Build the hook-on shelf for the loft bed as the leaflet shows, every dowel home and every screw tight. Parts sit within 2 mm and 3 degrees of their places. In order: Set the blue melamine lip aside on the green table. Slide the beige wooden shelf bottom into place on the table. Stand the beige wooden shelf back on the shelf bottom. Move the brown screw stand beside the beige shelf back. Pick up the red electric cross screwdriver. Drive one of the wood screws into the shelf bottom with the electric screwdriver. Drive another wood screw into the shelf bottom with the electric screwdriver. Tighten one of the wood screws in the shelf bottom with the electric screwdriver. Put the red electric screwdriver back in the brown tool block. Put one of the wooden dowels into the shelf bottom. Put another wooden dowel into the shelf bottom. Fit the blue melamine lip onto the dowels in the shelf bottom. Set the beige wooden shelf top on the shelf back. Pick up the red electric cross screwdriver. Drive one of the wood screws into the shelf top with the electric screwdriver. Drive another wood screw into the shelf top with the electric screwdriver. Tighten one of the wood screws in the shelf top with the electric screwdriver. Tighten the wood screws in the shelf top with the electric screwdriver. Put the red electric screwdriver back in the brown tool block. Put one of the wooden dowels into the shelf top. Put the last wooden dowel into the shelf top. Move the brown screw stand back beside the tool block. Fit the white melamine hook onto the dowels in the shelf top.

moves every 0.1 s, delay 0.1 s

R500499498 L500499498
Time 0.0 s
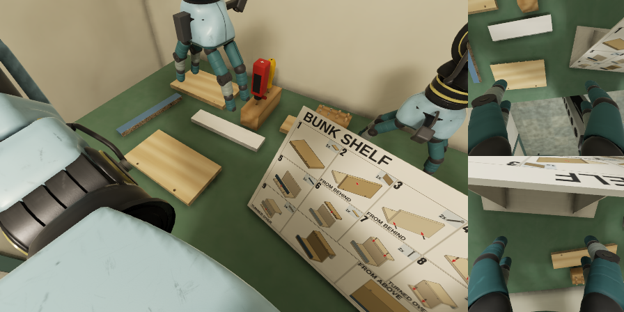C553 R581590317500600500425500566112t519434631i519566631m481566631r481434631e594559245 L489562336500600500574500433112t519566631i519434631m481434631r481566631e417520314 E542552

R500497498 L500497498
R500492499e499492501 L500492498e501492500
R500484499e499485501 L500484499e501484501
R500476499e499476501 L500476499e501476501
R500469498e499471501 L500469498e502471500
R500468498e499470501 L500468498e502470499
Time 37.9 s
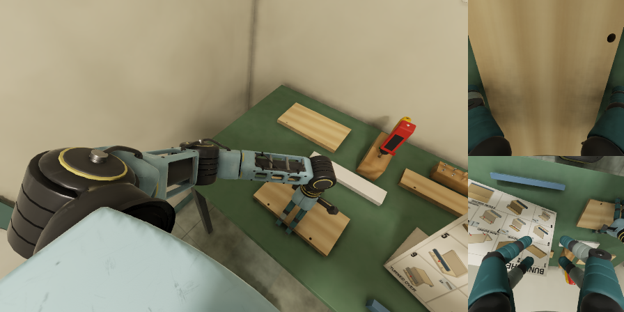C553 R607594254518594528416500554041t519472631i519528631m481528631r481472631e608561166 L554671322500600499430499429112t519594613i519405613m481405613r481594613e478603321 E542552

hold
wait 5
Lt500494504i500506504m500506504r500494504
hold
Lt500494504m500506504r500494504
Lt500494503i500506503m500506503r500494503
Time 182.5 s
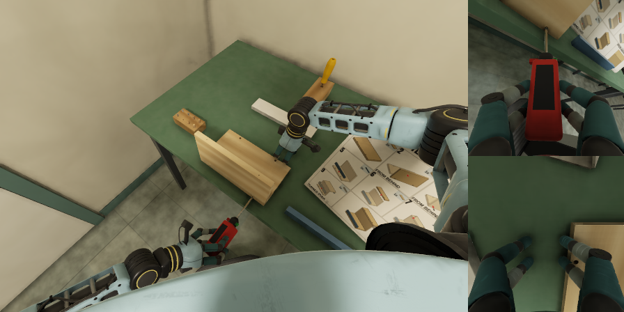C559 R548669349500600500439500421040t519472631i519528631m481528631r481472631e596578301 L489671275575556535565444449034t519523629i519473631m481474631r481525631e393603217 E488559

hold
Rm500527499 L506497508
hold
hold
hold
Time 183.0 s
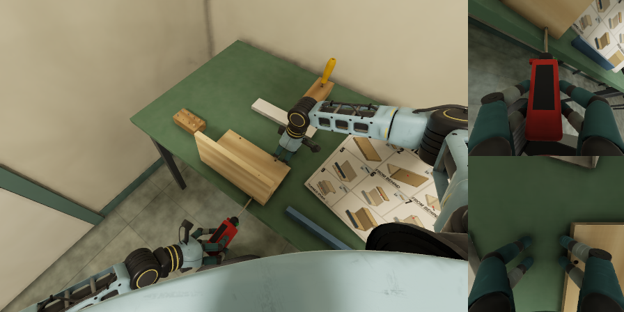C559 R548669349500600500439500421040t519472631i519528631m481528631r481472631e596578301 L489671275575556535565444449034t519523629i519473631m481474631r481525631e393604217 E488559

hold
hold
hold
hold
hold
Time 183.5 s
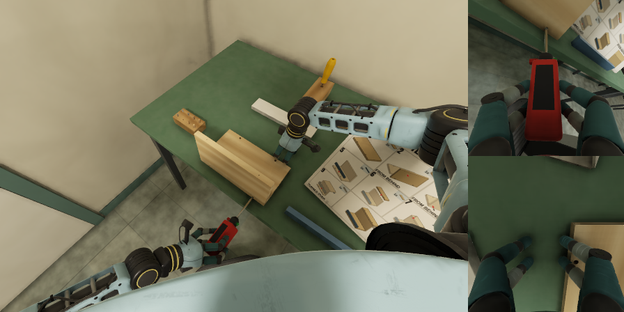C559 R548669349500600500439500421040t519472631i519528631m481528631r481472631e596578301 L489670275575556535565444449034t519523629i519473631m481474631r481525631e393604217 E488559

hold
hold
L505498507
hold
hold
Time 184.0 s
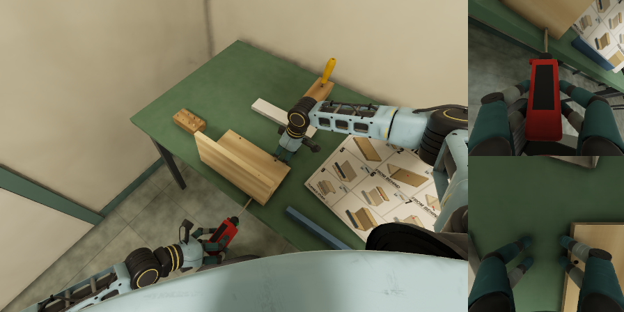C559 R548669349500600500439500421040t519472631i519528631m481528631r481472631e596578301 L489670275575556535565444449034t519523629i519473631m481474631r481525631e393604217 E488559

Rm500528499
hold
hold
R495502494 L504498506
R495503494 L504498505
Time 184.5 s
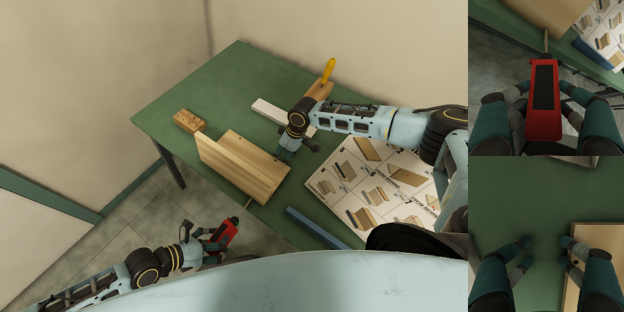C559 R548669349500600500439500421040t519472631i519528631m481528631r481472631e596578301 L489670275575556535565444449034t519523629i519472631m481474631r481525631e393604217 E488559

hold
R495502494
R496502495
hold
Ri500517501
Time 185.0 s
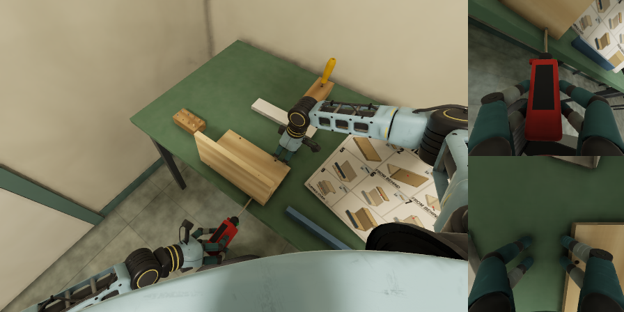C559 R548669349500600500439500421042t519472631i519530631m481530631r481472631e596578301 L489671275575556535566444449034t519523629i519472631m481474631r481525631e393604216 E488559

Rm500525499 L504498506
hold
Ri500515500m500524499 L505498506
Ri500515501m500523500
Ri500514501
L504498507
Ri500513501m500522500
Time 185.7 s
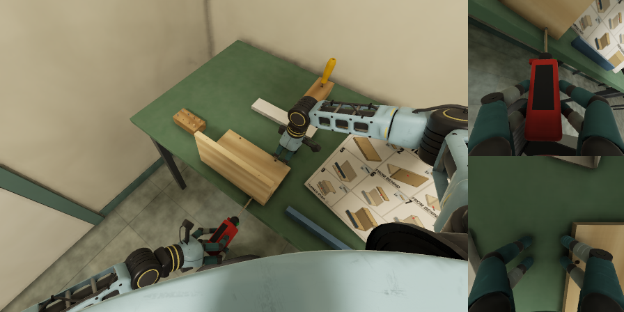C559 R548669349500600500439500421042t519472631i519530632m481530632r481472631e596578301 L489671275575556535565444449034t519523629i519472631m481474631r481525631e393604217 E488559

Ri500513500
hold
Ri500513500
Ri500513500m500522499
Ri500512500 L505498507
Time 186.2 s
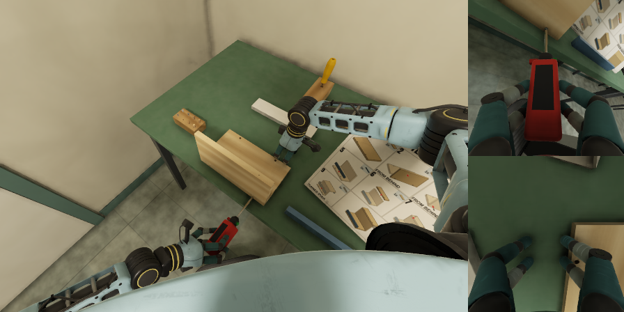C559 R548668349500600500439500421042t519472631i519530632m481529632r481472631e596578301 L489671275575556535565444449034t519523629i519472631m481474631r481525631e393604217 E488559

Rm500521499
Rm500521500 Lt499467483i500553463m500551464
hold
hold
hold
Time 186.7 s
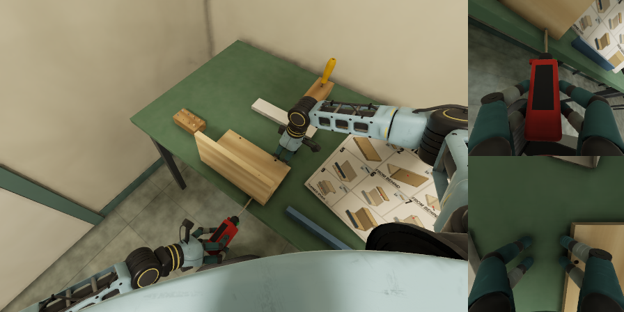C559 R548669349500600500439500421040t519472631i519528631m481528631r481472631e596578301 L490671275575556535565444449034t519523629i519472631m481474631r481525631e393604217 E488559

Ri500512501
L505498506
hold
hold
hold
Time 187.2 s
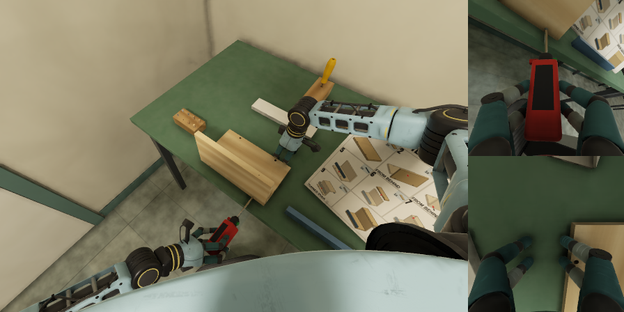C559 R548669349500600500439500421040t519472631i519528631m481528631r481472631e596578301 L490671275575556535565444449034t519523629i519472631m481474631r481525631e394604217 E488559

hold
hold
L505498507
Rm500521500
hold
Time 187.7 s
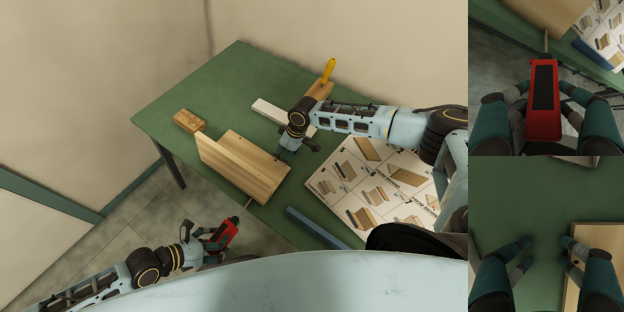C559 R548669349500600500439500421040t519472631i519528631m481528631r481472631e596578301 L490671275575556535565444449034t519523629i519472631m481474631r481525631e394604217 E488559

R496503495
L505497507
hold
hold
L505498507
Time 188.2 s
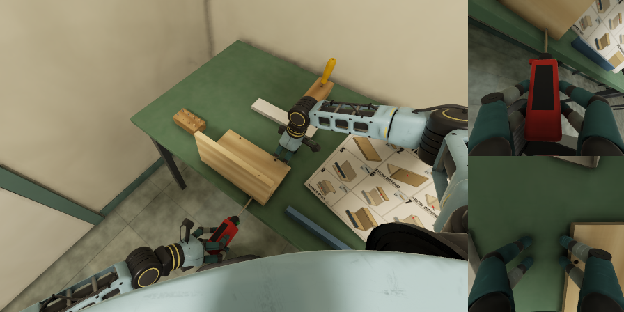C559 R548669349500600500439500421040t519472631i519528631m481528631r481472631e596578301 L490670276575556535565444449034t519523629i519472631m481474631r481525631e394604217 E488559

hold
hold
hold
hold
hold
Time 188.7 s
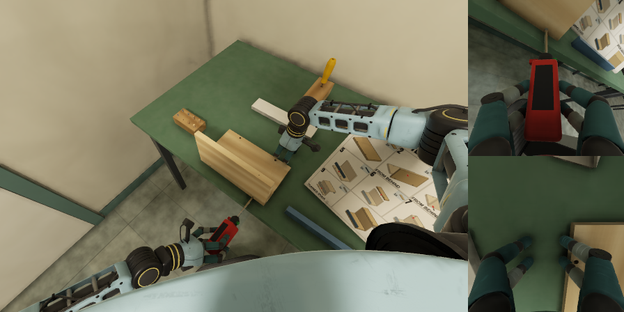C559 R548669349500600500439500421040t519472631i519528631m481528631r481472631e596578301 L490670276575556535565444449034t519523629i519472631m481474631r481525631e394604217 E488559

hold
hold
L505498507
hold
hold
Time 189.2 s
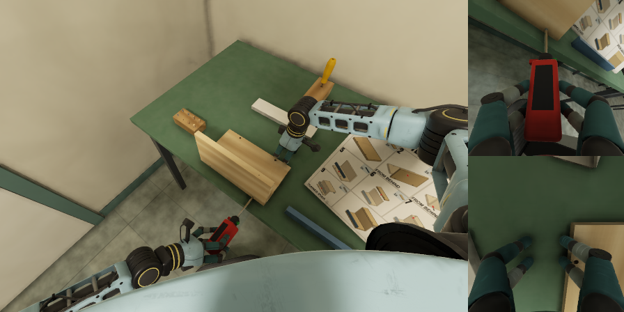C559 R548669349500600500439500421040t519472631i519528631m481528631r481472631e596578301 L490670276575556535565444449034t519523629i519472631m481474631r481525631e394604217 E488559

R497503495 L505498506
R497503496 L504498505
R499503498 L503498504
R500502499 L501498503
R500502499 L500498501
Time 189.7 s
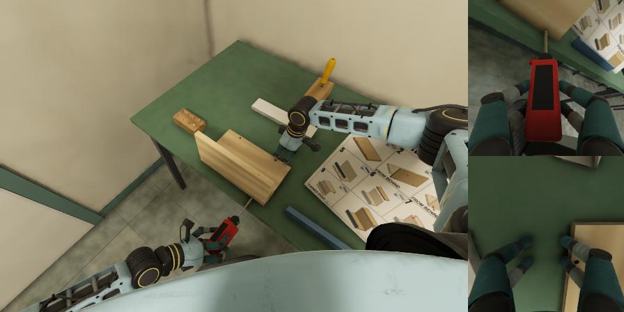C559 R549669350500600500439500421042t519472631i519530631m481530631r481472631e596578301 L490670276575556535565444449034t519523629i519472631m481474631r481525631e394604217 E488559

R500501499 L499499500
R500498499i500507501m500516500 L499499499
R500493500m500514500 L499499498
R500486500i500502500m500511500e502491502 L496498494
R501480502i500498500m500508500 L492497488
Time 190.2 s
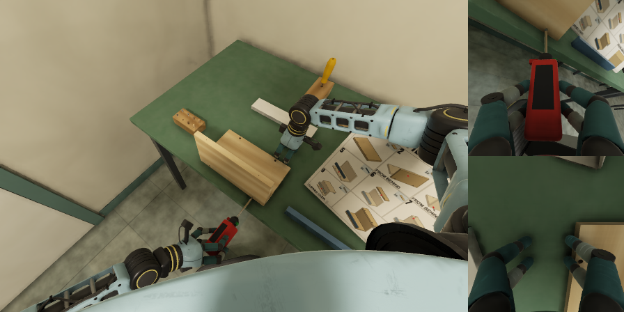C560 R549668350500600500439500421049t519472631i519537632m481538632r481472631e596578301 L489670275575556535566445448034t519523629i519472631m481474631r481525631e393603216 E488559

R503480502i500492499m500504500 L484493477
R503483502i500492499m500493500 L478488469
R502489501i500493499m500487499 L476484468
Rm500487499 L480482473
Rm500491499 L487486483
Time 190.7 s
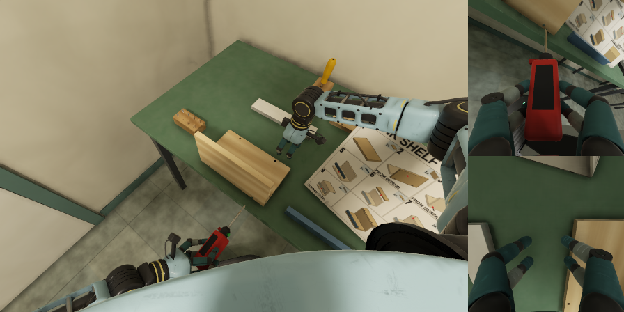C559 R550661351500600500439500421042t519472631i519529631m481535632r481472631e598574301 L482667266575556536566446448034t519523629i519472631m481474631r481525631e387596211 E488559

hold
hold
hold
R494492505502500502500m500499500 L492496505503502503500
R486484512503500504500 L483493512507504506500
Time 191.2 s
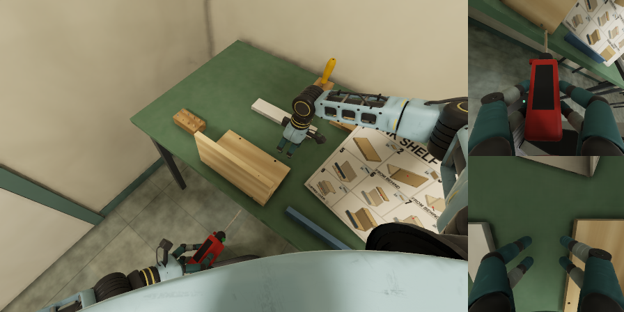C559 R550661352500600500439500421040t519472631i519528631m481529631r481472631e598574301 L479664263575556536566446447034t519523629i519472631m481474631r481525631e384590209 E488559

R474474521506500507500 L471488521512506510500
R465470528507501508500 L463485527515507512500
R458471533509501510500 L458483530517508514500
R454476536509501512500 L457483531518509515500
R452486538510500513500 L458484530518510516500
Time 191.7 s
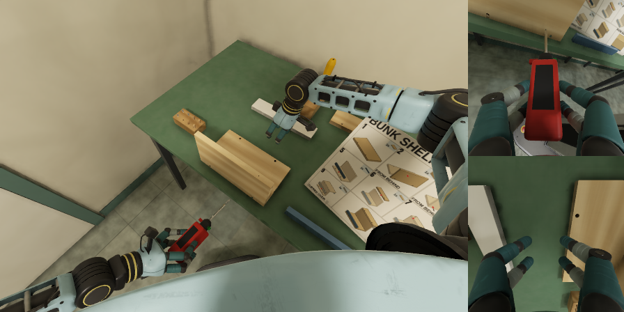C559 R537651362490599509439500421040t519472631i519528631m481528631r481472631e594573304 L466659272569560540567467434034t519523629i519472631m481474631r481525631e379582213 E488559

R451497539510500513500 L461484529517510516500
R452509538511501513500 L463483528516510517500
R454517536510501512500 L464482528516509517500
R461521530509501510500 L465481528516510517500
R471520523508501508500 L466481529516510517500
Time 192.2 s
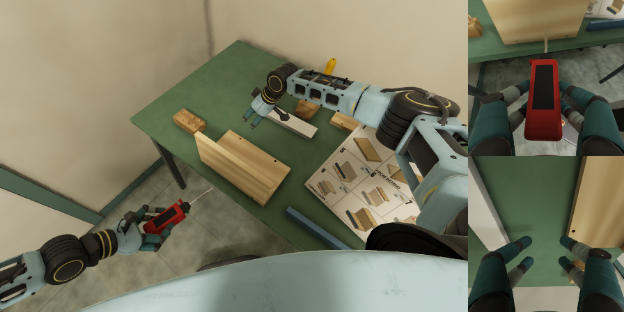C560 R517652379472594521438499421040t519472631i519528631m481528631r481472631e581578309 L449653285560566545560500420034t519523629i519472631m481474631r481525631e374570217 E488559

R483514513 L468481528515511517500
R493508505 L470481526514511518500
R499502501502500501500 L473481524514511518500
L475481523514511518500
L476481523513511518500
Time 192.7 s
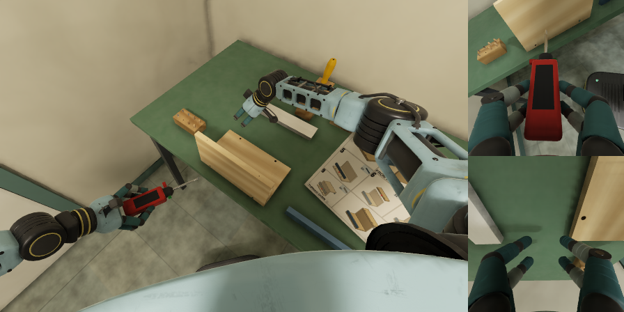C560 R511657384467591526438500422040t519472631i519528631m481528631r481472631e572582310 L435645298550570551540534415034t519523629i519472631m481474631r481525631e373562217 E488559

R501500499 L477481523512511519500
L478481523512511519500
L480482522511512519500
L482482521511512519500
L484482521510512519500
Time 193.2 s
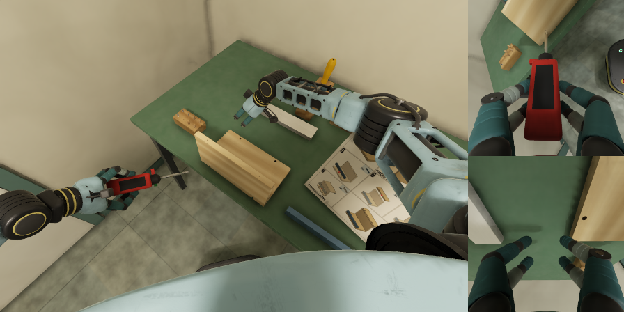C560 R511657384467591527438501422040t519472631i519528631m481528631r481472631e572582310 L426638307540573555516554417034t519523629i519472631m481474631r481525631e373561217 E488559

L485481521510512519500
L486481520510512520500
L487481520509512520500
L489481519508512520500
L491482519508512520500
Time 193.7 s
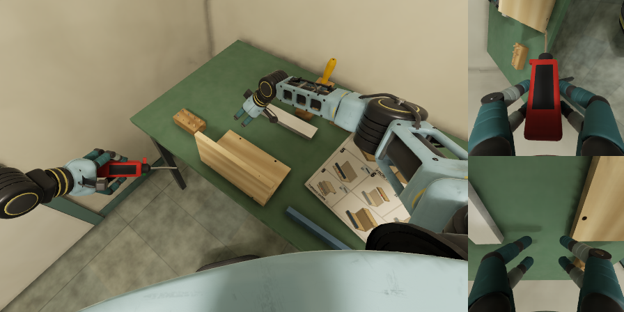C560 R511657384467591527438501422040t519472631i519528631m481528631r481472631e572582310 L419631316529575559484565425034t519523629i519472631m481474631r481525631e373561219 E488559

L493483518507513521500
L495484518507513521500
L496483518506513521500e500506515
Re498497502 L497483517506512521500
L498483517505512521500
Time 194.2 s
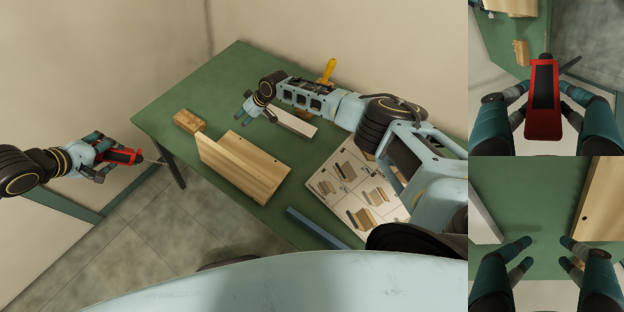C560 R511657384467591527438501422040t519472631i519528631m481528631r481472631e572582310 L416624325518576562452562438034t519523629i519472631m481474631r481525631e373564223 E488559

L499484517504512521500
L500484518504513521500
L502484518504513521500
L503485518503513521500
L505485518502513521500
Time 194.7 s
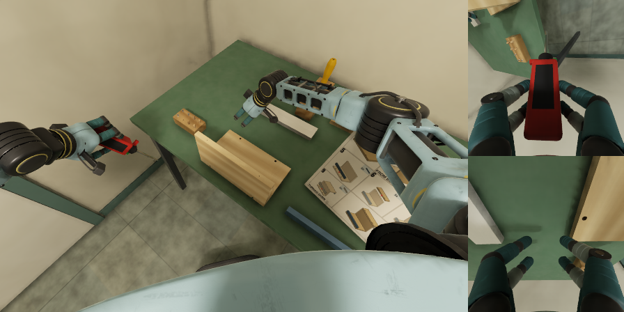C560 R511657384467591527438501422040t519472631i519528631m481528631r481472631e572581311 L415618332506576564425546453034t519523629i519472631m481475631r481525631e374566230 E488559

L506485518502513521500
L508486519501512521500
L509486521501512521500
L515485527500512522500
L521484534500512521500
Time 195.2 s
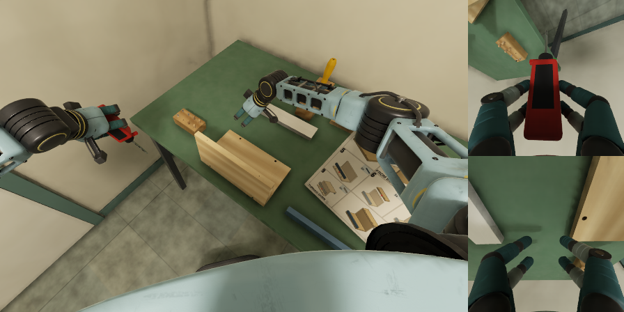C560 R511657384467591527438501422040t519472631i519528631m481528631r481472631e572581311 L418612343493575566406517471034t519523629i519472631m481475631r481525631e377571244 E488559

L531483543500510517500
L538483550500507512500
L544485554
L548488554e546500559
L550491553
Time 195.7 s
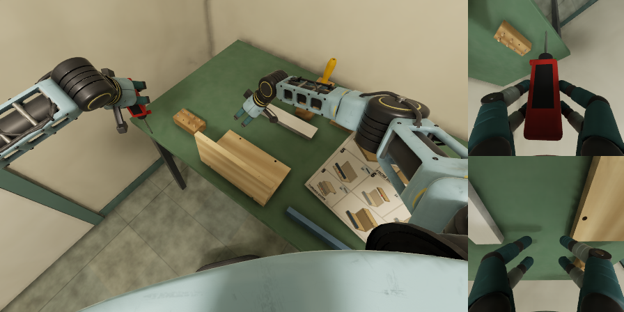C560 R511657383467591527438501422040t519472631i519528631m481528631r481472631e572581310 L433607363487574566402500480034t519523629i519472631m481475630r481525631e391573268 E488559

L550493552
L550497551
L548503550
L540512540
L530519529
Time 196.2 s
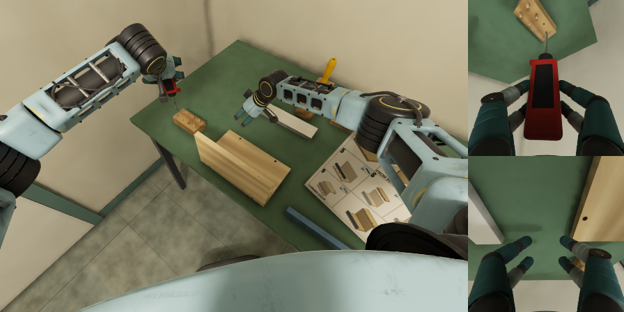C560 R511657383467591527438501422040t519472631i519528631m481528631r481472631e572581310 L451607383487574565402500480034t519523629i519472631m481475630r481525631e410572283 E488559

L517521515
L509519506
L503512500
hold
L500501498501500500500
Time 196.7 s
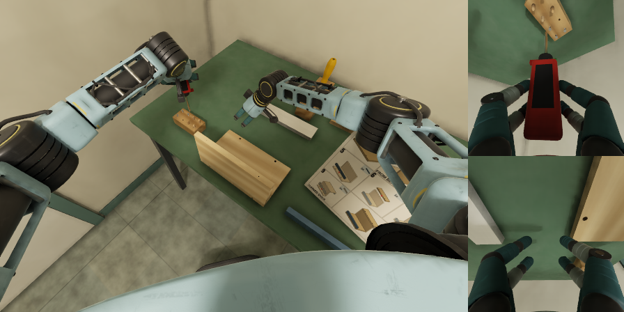C560 R511657383467591527438500422040t519472631i519528631m481528631r481472631e572581310 L457614389487574566402500480034t519523629i519472631m481475630r481524631e423573288 E488559

hold
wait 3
L499498498
R499498498 L498498497
hold
L499498497
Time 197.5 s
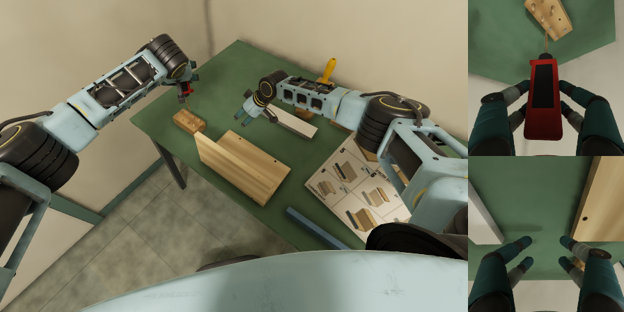C560 R511657383467591527438500422040t519472631i519528631m481528631r481472631e572581310 L457614389487573567402500480034t519523629i519472631m481475630r481524631e423574288 E488559

hold
hold
L498499499499500500500
L496500500
L494500502498500500500
L493501502498501499500
